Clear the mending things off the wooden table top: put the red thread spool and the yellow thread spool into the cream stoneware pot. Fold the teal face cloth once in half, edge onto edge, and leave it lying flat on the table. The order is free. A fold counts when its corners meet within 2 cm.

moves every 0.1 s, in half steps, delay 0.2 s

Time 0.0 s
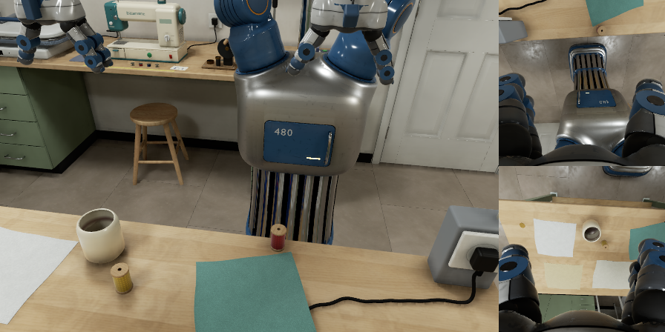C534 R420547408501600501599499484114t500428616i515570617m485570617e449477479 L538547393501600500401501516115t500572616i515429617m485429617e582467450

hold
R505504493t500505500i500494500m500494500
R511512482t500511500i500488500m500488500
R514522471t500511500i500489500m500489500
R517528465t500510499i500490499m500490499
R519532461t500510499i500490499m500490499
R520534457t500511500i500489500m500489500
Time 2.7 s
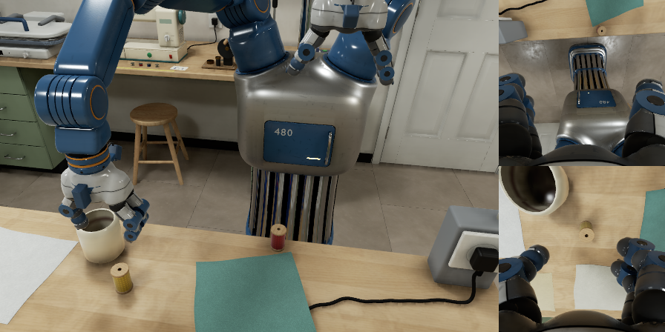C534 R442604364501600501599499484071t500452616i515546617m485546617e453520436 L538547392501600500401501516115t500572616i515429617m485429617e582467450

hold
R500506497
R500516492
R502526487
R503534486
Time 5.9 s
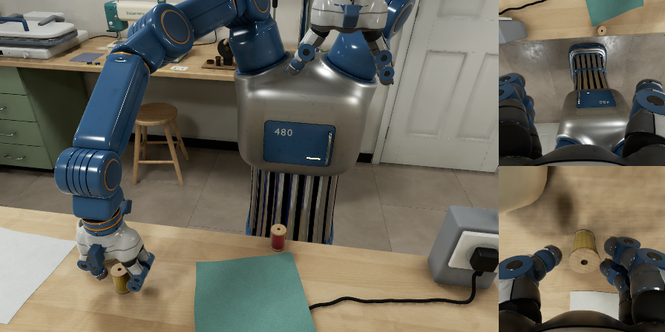C534 R443630360501600501599499484042t500467616i515532617m485532617e459544429 L538547392501600500401501516115t500572616i515429617m485429617e582467450

Rt500505500i500495500m500495500
Rt500506500i500495500m500495500
Rt500506500i500495500m500495500
Rt500506500i500495500m500495500
Rt500501500i500499500m500494500
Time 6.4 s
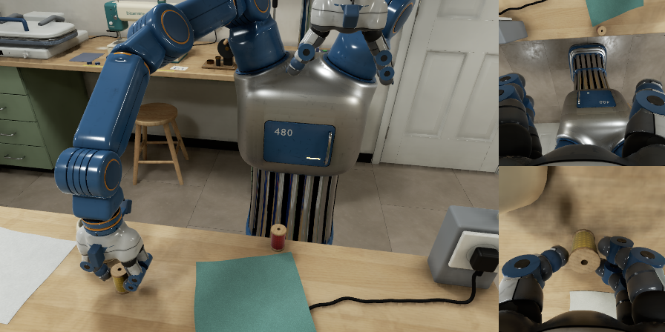C534 R443630360501600501599499484028t500475616i515526618m485526618e459544429 L538547392501600500401501516115t500572616i515429617m485429617e582467450

hold
Rm500494500
Rm500494499
Rt500502499i500498499m500499499
Rt500505497i500496498m500498498
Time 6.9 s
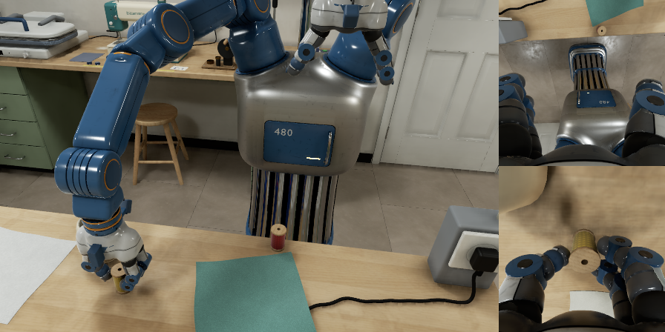C534 R443629360501600501599499484023t500476617i516525618m485519618e459544429 L538547392501600500401501516115t500572616i515429617m485429617e582467450

Rt500508497i499494498m501497498
R500498500t500507497
R500488500
R500478500i498493498
R500470500m501496498
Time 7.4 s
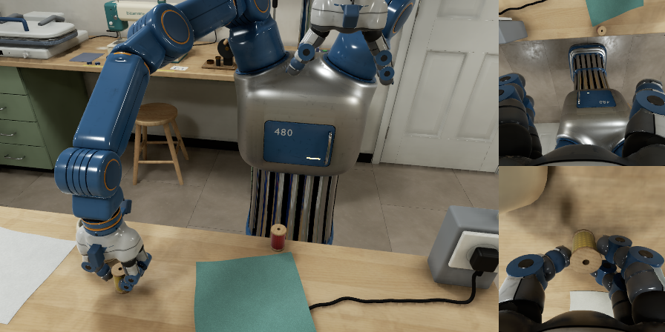C534 R443629360501600501599499484020t500478615i516525618m484518617e459544429 L538547392501600500401501516115t500572616i515429617m485429617e582467450

R500464500i498493497
R500462503
R500458503
R500456503m502496498
R498454504
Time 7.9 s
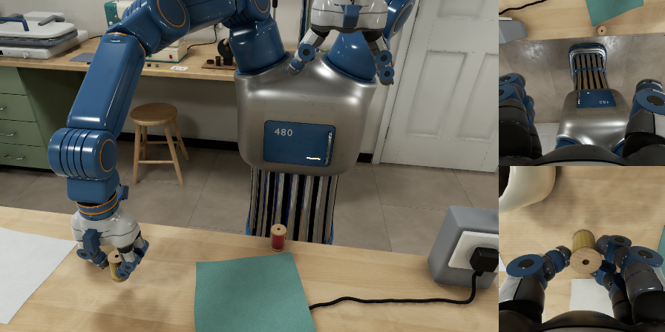C534 R443620360501600501599499484020t500478615i516524618m484518617e457537430 L538547392501600500401501516115t500572616i515429617m485429617e582467450

R495452507t500506497
R492450512i497493497
R485454519
R479460524i497492497
R473474533
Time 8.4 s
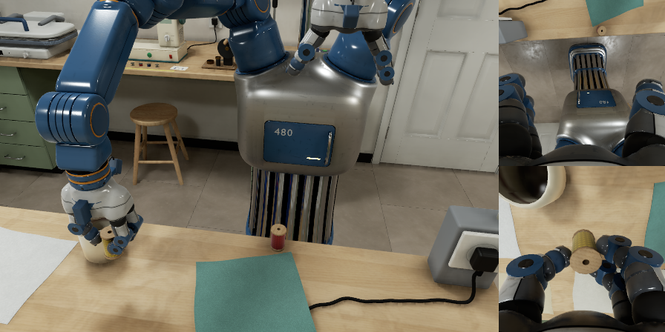C534 R441607362501600501599499484020t500478615i516524618m484518617e455526433 L538547392501600500401501516115t500572616i515429617m485429617e582467450

R469486537t500507497
R469492537m502495498
R469494534
R471496534e475486526
R474500534
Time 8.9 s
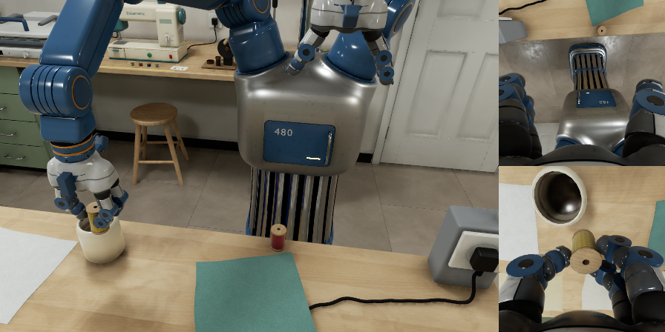C534 R433602371501600501599499484020t500478615i516524618m484518617e449517440 L538547392501600500401501516115t500572616i515429617m485429617e582467450

R477508529
R482514525
R488518519
R491516514
R494510508500502500500
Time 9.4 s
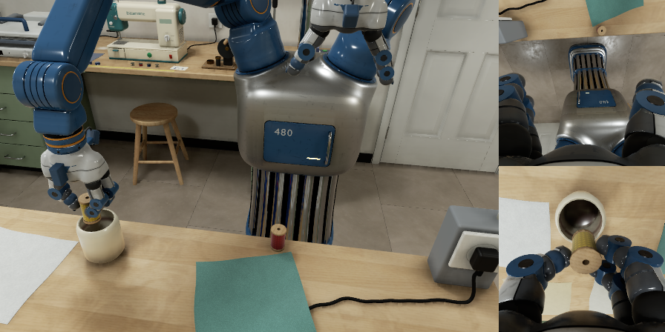C534 R427604379501600501599499484020t500478615i516524618m484518617e443514446 L538547392501600500401501516115t500572616i515429617m485429617e582467450

hold
Ri496491496m503496498
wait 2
R501504501
R501508501
R500510500
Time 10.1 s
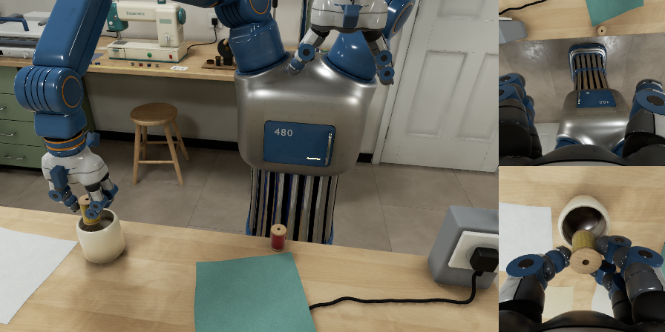C534 R426606380501600501599499483020t500478615i516524617m484518617e442514446 L538547392501600500401501516115t500572616i515429617m485429617e582467450

R499510501
R499510501500498500500
R501510501
R501510501
R501510501
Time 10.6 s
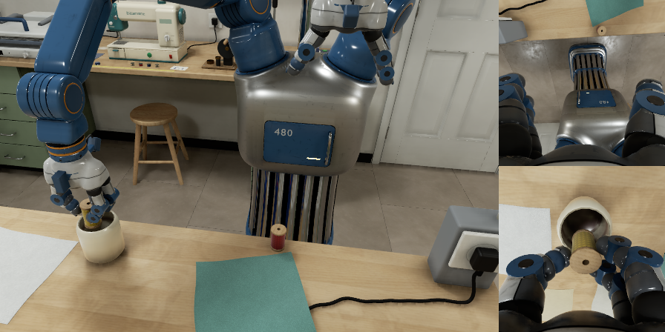C534 R426609380501600501599499484020t500478615i516524617m484518617e442516446 L538547392501600500401501516115t500572616i515429617m485429617e582467450

R500510500
R500510500
R500508500
R500508503
R500508503
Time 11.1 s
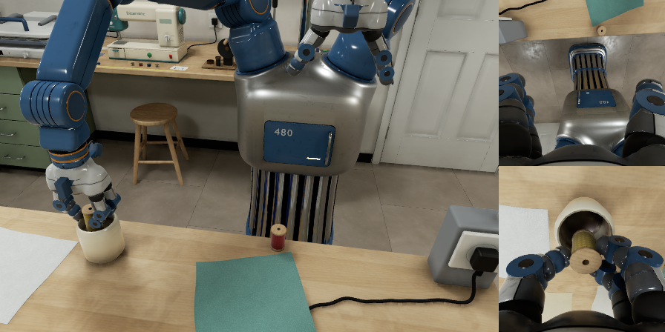C534 R426612380501600501599499484020t500478615i516524617m484518617e442518445 L538547392501600500401501516115t500572616i515429617m485429617e582467450

hold
hold
Rt500506497m502496498
Rt500503499i498496498m502498499
Rt500499500i500499500m500501500
R500500500i500501500
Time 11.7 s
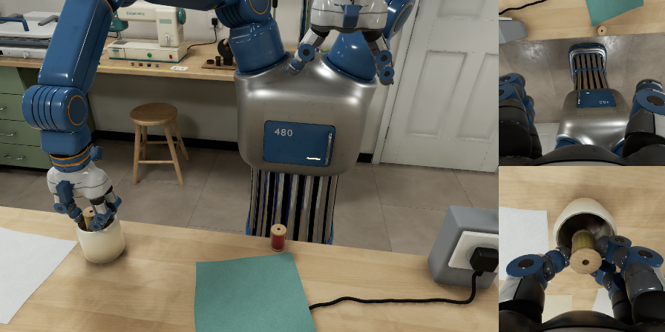C534 R426614380501600501599499484020t500478615i516524617m484518617e442519445 L538547392501600500401501516115t500572616i515429617m485429617e582467450

Rt500499500i500502500m500502500
Rt500498500i499503500m500503500
Rt500497500i499504500m500504500
Rt500491500i499509500m501512500
Rt500486500i499513500m501516501
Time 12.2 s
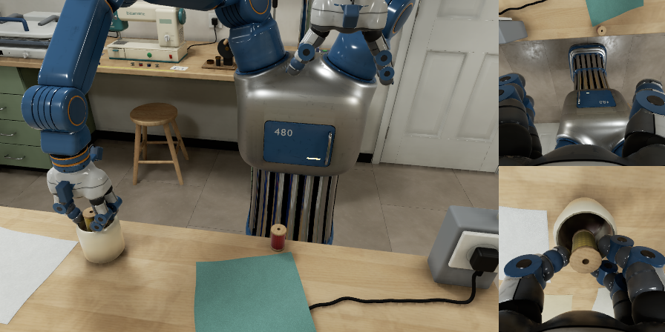C534 R426614380501600501599499484025t500476616i516527618m484520617e442519445 L538547392501600500401501516115t500572616i515429617m485429617e582467450

Rt500482500i499516499m501520500
Rm500516500
Ri500506500
hold
hold
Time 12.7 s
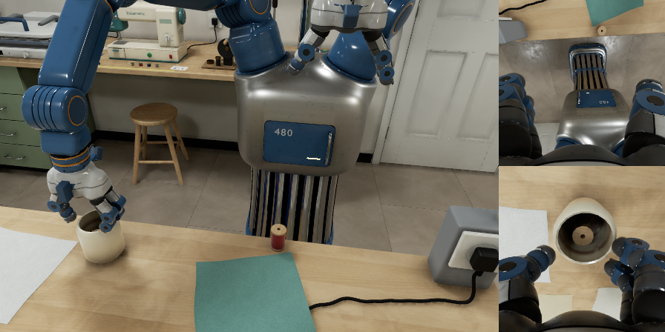C534 R426614380501600501599499484060t500458616i515542617m485540617e442519445 L538547392501600500401501516115t500572616i515429617m485429617e582467450

hold
hold
R504484502t500498500i500502500m500502500 L508500500500506500500t500498500i500504500m500504500
R507468502 L517502498500514500500t500491500i500509500m500509500
R511460503t500498500 L523504498500520500500t500488500i500512500m500512500
R517458506 L524506497500522500500t500489500i500511500m500511500
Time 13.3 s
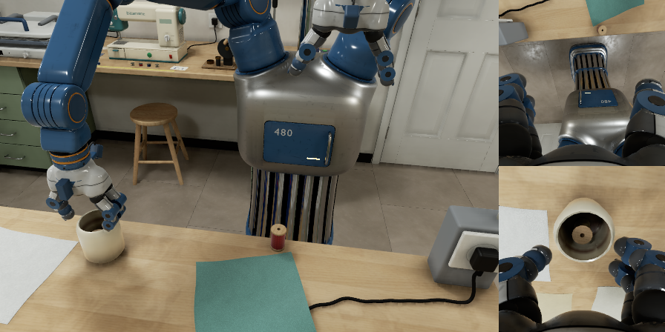C534 R427612380501600501599499484066t500455616i515544618m485544617e442518445 L539547392501600500402501520115t500571616i515432618m485432618e582467450

R529464508 L524508494500524500500t500490499i500511499m500511499
R543472509 L527510494500526500500t500489500i500511500m500511500
R552476510 L529512496500528500500t500489500i500511500m500511500
R559480508 L529514496500530500500t500489500i500512500m500512500
R566482510 L530514494500532500500t500496500i500503500m500503500
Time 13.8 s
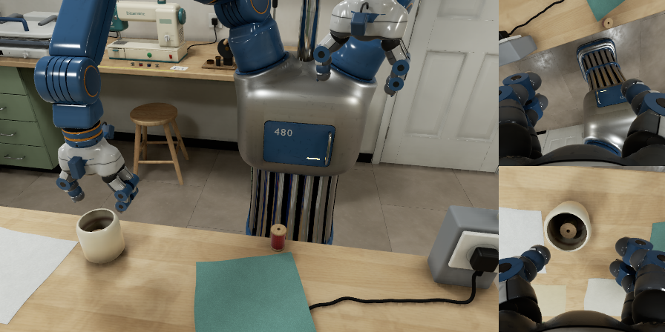C534 R435602382501600501599499484069t500454616i515545618m485545617e444508448 L546549390501600500409501542082t500554616i515449618m485449618e586467450

R569484513 L531516493500532500500t500495500i500504500m500504500
R572488510 L533520494500534500500t500498500
R575492511 L533522494500536500500t500495500i500504500m500504500
R576496509 L533522494500536500500t500494499i500505499m500505499
R576498509 L531526496500536500500t500487497i500511498m500511498
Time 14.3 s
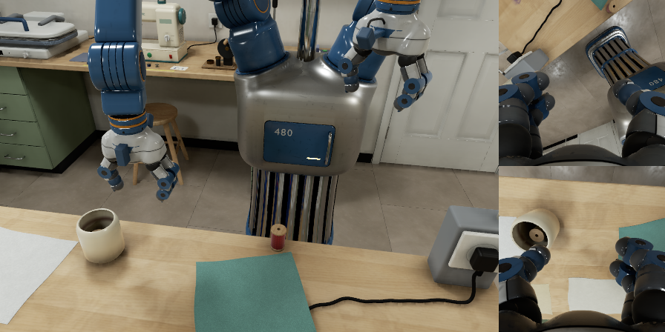C534 R454598385501600501599499484069t500454616i515545618m485545617e451499448 L554554388501600500427501568067t500545616i515456618m485456618e591468449

R579500509 L529528496500534500500t500498500i500502500m500502500
R579500509 L526530496500534500500t500502500i500499500m500499500
R579502509 L524532497500536500500t500505501
R576504509 L520534495499536501500
R573506509 L517534498499534501500
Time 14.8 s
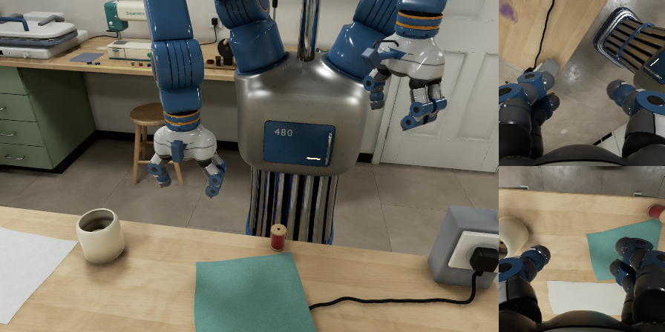C534 R478598387501600501599499484069t500454616i515545618m485545617e462493444 L563563386501600500458501591057t500541616i515461617m485461617e595470446

R569506508 L516534499500534500500
R568508506 L513532499500532500500
R565510506e528504483 L513530499500530500500
R562510509 L513528499500528500500
R558510510 L508528500500526500500
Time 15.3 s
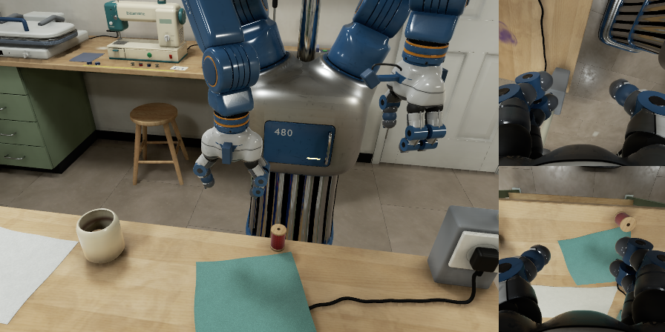C534 R496600389501600501599499484069t500454616i515545618m485545617e470493441 L567572385500600499486501599059t500542616i515460617m485460617e597473443

R550514511 L506526500500524500500
R545514508 L504522499500522500500
R539512505 L504520502500520500500
R532510503 L504516502500516500500
R518506502 L501508501
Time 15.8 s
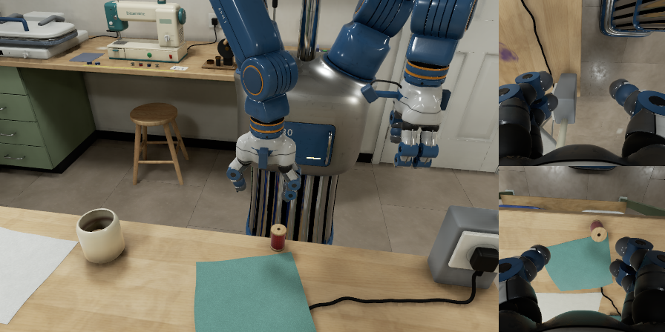C534 R510604391501600501599499484069t500454616i515545618m485545617e478494436 L569579385500600499510501599059t500542616i515460617m485460617e598476439

L500502503500502500500
hold
hold
R503508494
R508520490
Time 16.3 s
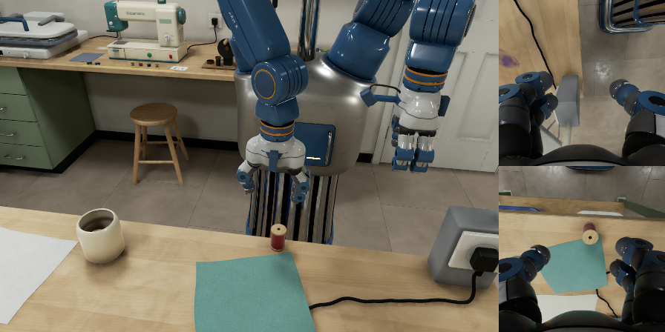C534 R514605391501600501599499484069t500454616i515545618m485545617e481495435 L569581385500600499516501599059t500542616i515460617m485460617e598477438

R509530486
R511534485
R510538488
R508542490
R506546495
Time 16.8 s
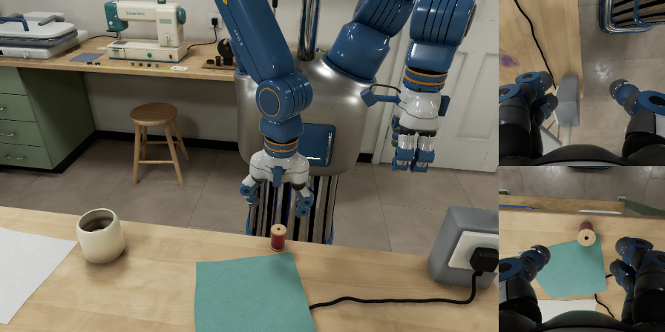C534 R516612388501600502599499484069t500454616i515545618m485545617e483501431 L569581385500600499516501599059t500542616i515460617m485460617e598477438

R503546497
R501544499 L500500500
R501540501
R501532501
R500524500
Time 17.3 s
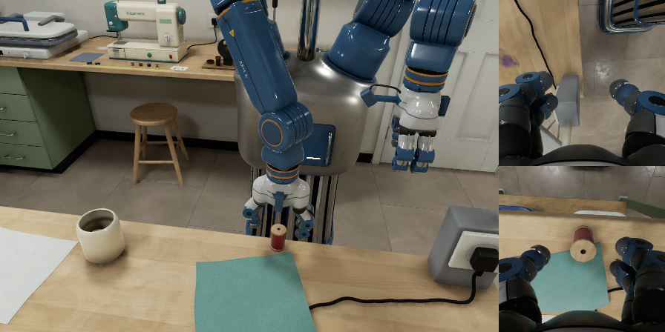C534 R517625387501600502599499484069t500454616i515545618m485545617e487510426 L569581385500600499516501599059t500542616i515460617m485460617e598477438

R501514501
hold
hold
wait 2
Rt500503500i500497500m500497500
Rt500505500i500495500m500495500
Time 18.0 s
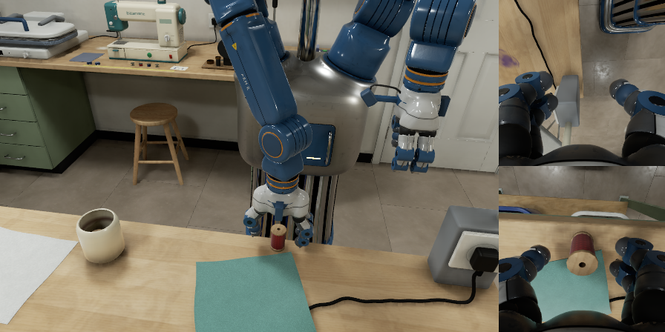C534 R517629387501600501599499484069t500454616i515545618m485545617e488514425 L569581385500600499516501599059t500542616i515460617m485460617e598477438

Rt500505500m500495500
Rt500505500i500495500m500495500
Rt500505500i500495500m500495500
Rt500505500i500495500m500495500
Rt500505500i500494500m500495500
Rt500505500i500494500m500495500
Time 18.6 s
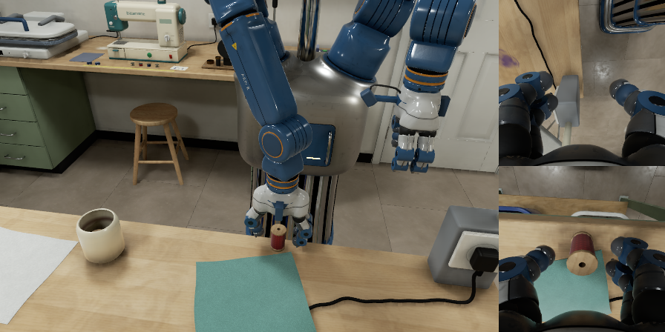C534 R517629387501600501599499484057t500460616i515539618m485539617e488514425 L569581385500600499516501599059t500542616i515460617m485460617e598477438

Rt500505500i500494500m500495500
Rt500505500i500494500m500495500
Rt500505500i500494500m500495500
Rt500505500i500494500m500495500
Rt500505500i500494500m500495500
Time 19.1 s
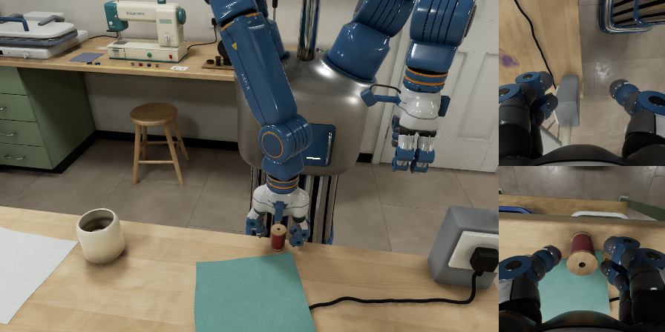C534 R517629387501600501599499484043t500467616i515532618m485533617e488514425 L569581385500600499516501599059t500542616i515460617m485460617e598477438

Rt500505500i500494500m500495500
Rt500505500i500494499m500495500
Rt500505500i500494499m500495500
Rt500505500i500494500m500495500
Rt500502500i500497500m500495500
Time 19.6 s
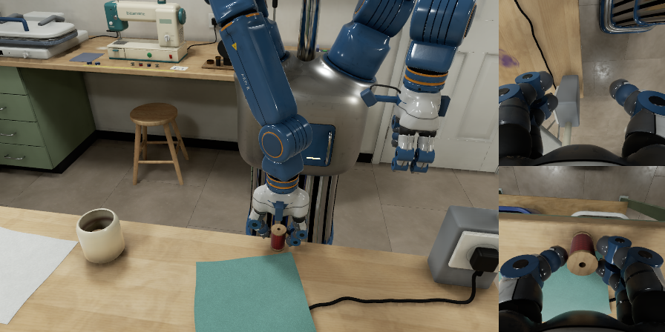C534 R517629387501600501599499484029t500473616i515524618m485526617e488514425 L569581385500600499516501599059t500542616i515460617m485460617e598477438

Rt500499500i500500499m500495500
Rt500503499i499497499m500499499
Rt500506497i499495498m500498498
Rt500508497i499494498m501497498
hold
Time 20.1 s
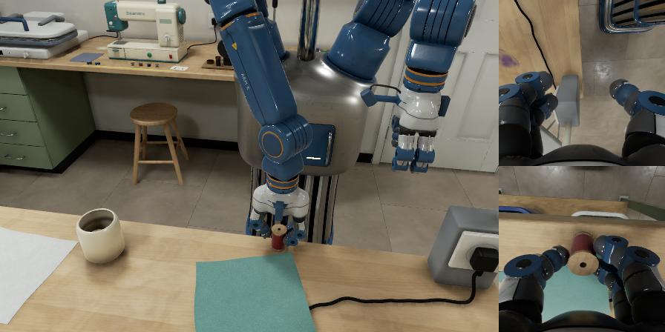C534 R517629387501600501599499484023t500475616i516521618m484521618e488514425 L569581385500600499516501599059t500542616i515460617m485460617e598477438

R499496501
R497486500
R496472498
R493464498
R492460500
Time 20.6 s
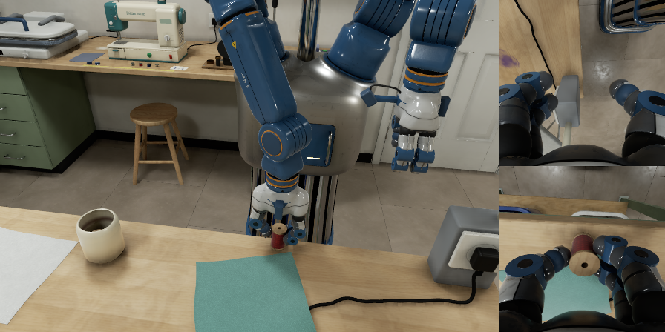C534 R517628387501600501599499484021t500477616i516521618m484522617e488513425 L569581385500600499516501599059t500542616i515460617m485460617e598477438

R487456501t500505498m502495498
R482452501
R472452499
R462456497503500500500i496497499m504495498
R452462498507498499500
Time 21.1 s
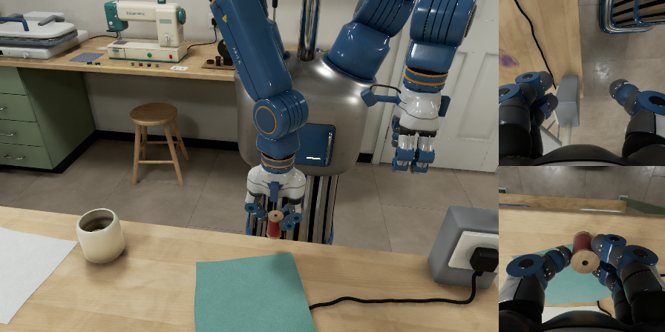C534 R513615386501600501599499484019t500478615i517519617m483522617e482503430 L569581385500600499516501599059t500542616i515460617m485460617e598477438

R446464497507500499500
R439466499507500499500i498497499m503495498
R436468498507500499500
R431474498507500499500
R428480495507500499500
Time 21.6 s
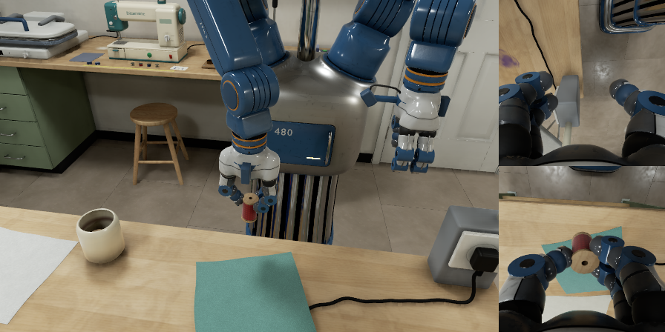C534 R500606386502600506599499485016t500480615i516517617m484520617e473500435 L569581385500600499516501599059t500542616i515460617m485460617e598477438

R427488494507500499500
R425494495508500500500i497498499m503497499
R425494495508500500500
R428496495507500499500
R429498497507500499500
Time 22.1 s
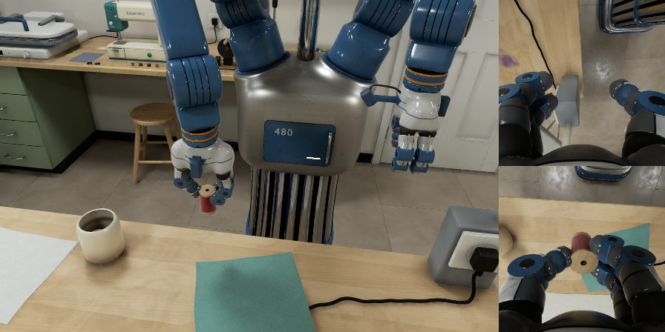C534 R480601384503599513599499484016t500480615i516517617m484520617e462501439 L569581385500600499516501599059t500542616i515460617m485460617e598477438

R428498498507500499500
R428498495507500499500
R431498492507500499500
R432498494506500500500m504496498
R434498495506500500500
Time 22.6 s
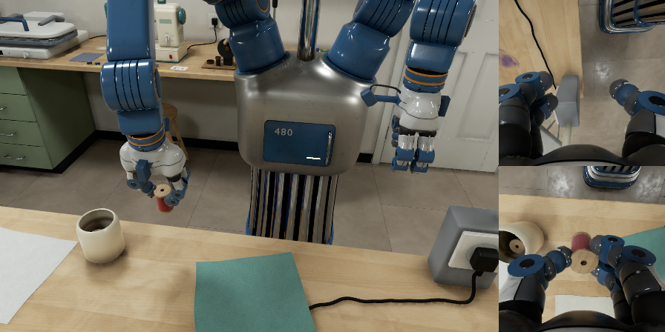C534 R459600383505598520599499485016t500480615i516517617m484520617e455507440 L569581385500600499516501599059t500542616i515460617m485460617e598477438

R436498496506500500500
R439500496506500500500
R443504497506500500500
R448508496506500500500
R452512498506500500500
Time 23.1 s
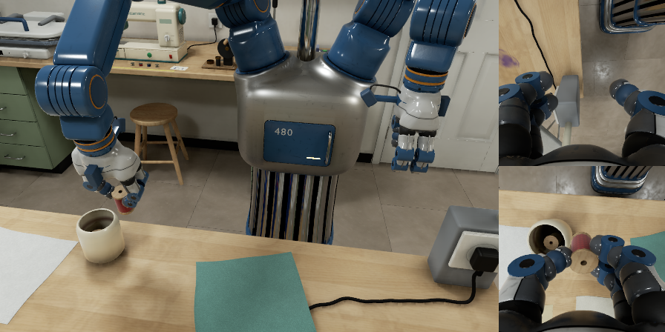C534 R441600381505596526599499484016t500480615i516517617m484520617e451516438 L569581385500600499516501599059t500542616i515460617m485460617e598477438

R459514499504500499500
R465514500503500500500i496498499m505496498
R472512501503500500500
R484506503
hold
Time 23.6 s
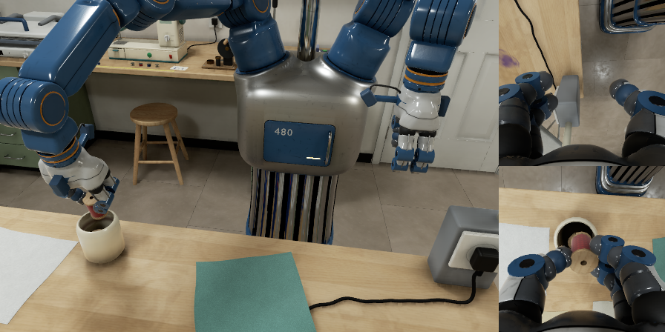C534 R428603380506595530599499484016t500480615i516517617m484520617e450529435 L569581385500600499516501599059t500542616i515460617m485460617e598477438

R500498500
hold
hold
hold
R501502501
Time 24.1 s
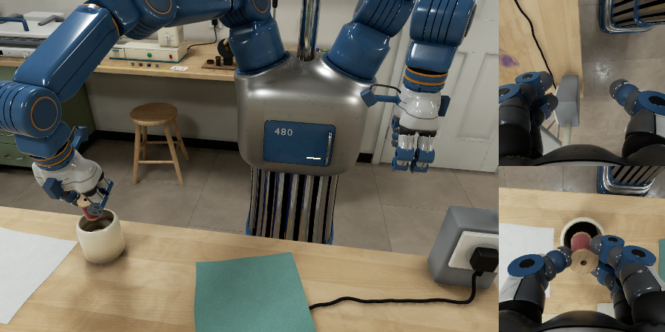C534 R426604381506595531599499484016t500480615i516517617m484520617e451532435 L569581385500600499516501599059t500542616i515460617m485460617e598477438

R501506501i495498499
R501508504503500500500
R501508504
R503508503503500500500
R504510504504500499500
R503512503
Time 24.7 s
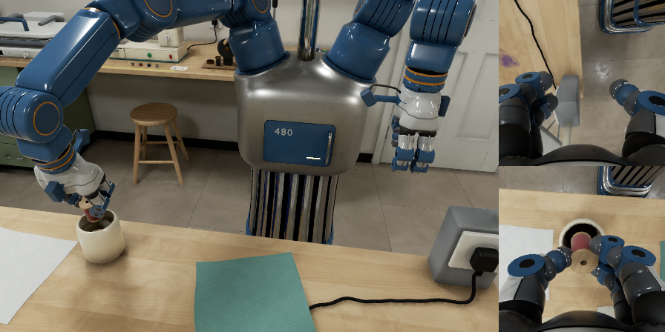C534 R427606381506594532599499484016t500480615i516517617m484520617e451533434 L569581385500600499516501599059t500542616i515460617m485460617e598477438

R500510503503500500500
R501510504
R501510504503500500500
R500510503503500500500
R501510501503500500500
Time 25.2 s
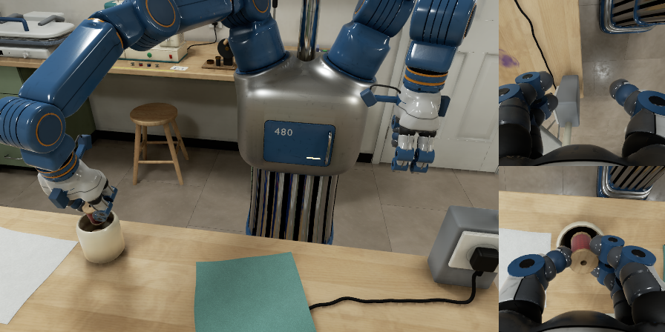C534 R427610382506593535599499484016t500480615i516517617m484520617e452538433 L569581385500600499516501599059t500542616i515460617m485460617e598477438

R500510503503500500500
R501510504503500500500
R501510504501500499500
R501508504
R500506506
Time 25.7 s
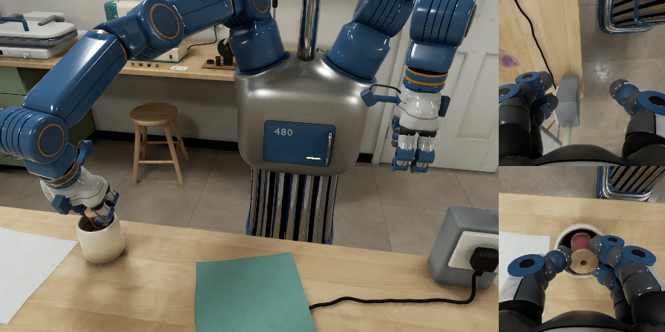C534 R427612383506592538599500484016t500480615i516517617m484520617e454542432 L569581385500600499516501599059t500542616i515460617m485460617e598477438

R500504503
hold
hold
hold
hold
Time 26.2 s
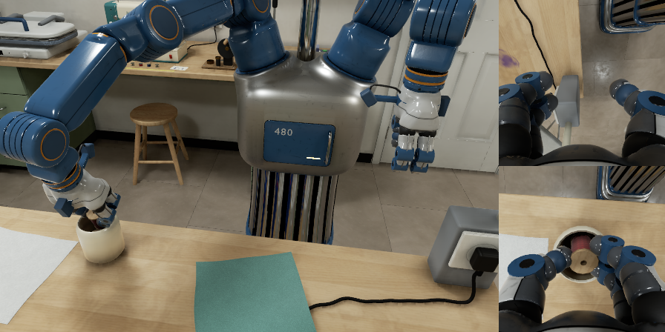C534 R427614383507592538599499484016t500480615i516517617m484520617e453543432 L569581385500600499516501599059t500542616i515460617m485460617e598477438

R500498503
hold
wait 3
R500500503
R500502503
R498502504
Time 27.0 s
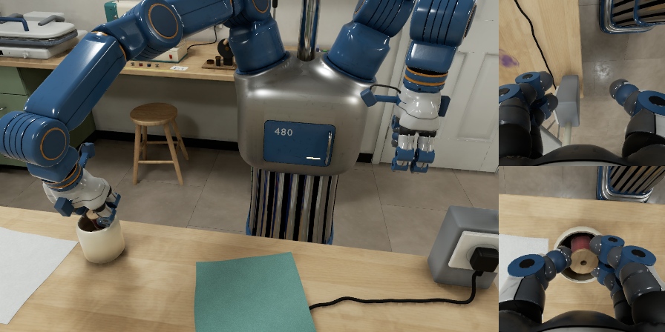C534 R427614383507592538599499484016t500480615i516517617m484520617e453542432 L569581385500600499516501599059t500542616i515460617m485460617e598477438

hold
R500500500i494497498
hold
R501500501
hold
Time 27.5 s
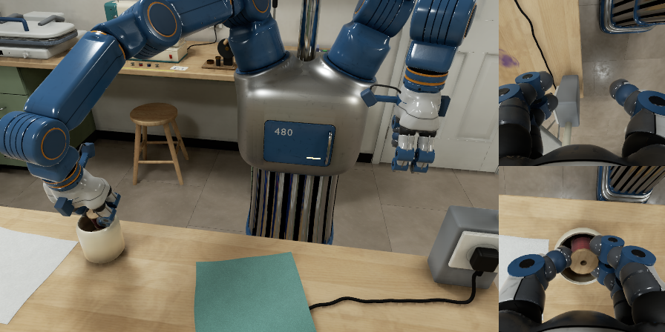C534 R427614384507592538599499484016t500480615i516517617m484520617e453541433 L569581385500600499516501599059t500542616i515460617m485460617e598477438

hold
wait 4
R499502501
R500504500
R501506501m505496498
R500500503t500504498m505495497
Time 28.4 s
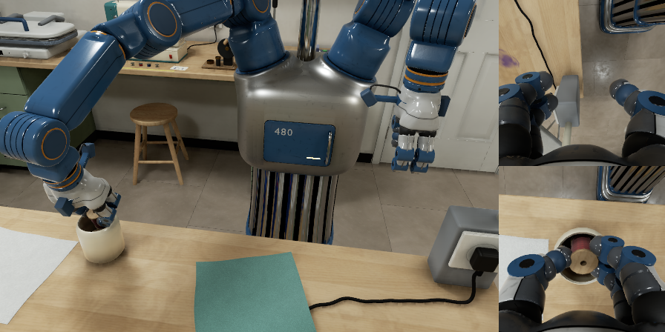C534 R427614384507592538599499484016t500480615i516517617m484520617e453541433 L569581385500600499516501599059t500542616i515460617m485460617e598477438

R499498501m505495498
hold
hold
hold
hold
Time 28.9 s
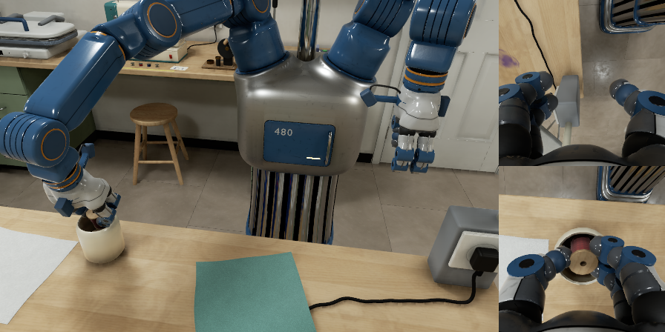C534 R427614384507592538599499484016t500479615i516517616m484520616e453541433 L569581385500600499516501599059t500542616i515460617m485460617e598477438

R501498501t500503499i498498499m502497499
R501496501t500501500i499500500m501499500
R500496500t500499500i500501500m500501500
R500496500t500498500i500502500m501502500
Rt500498500i499502500m501502500
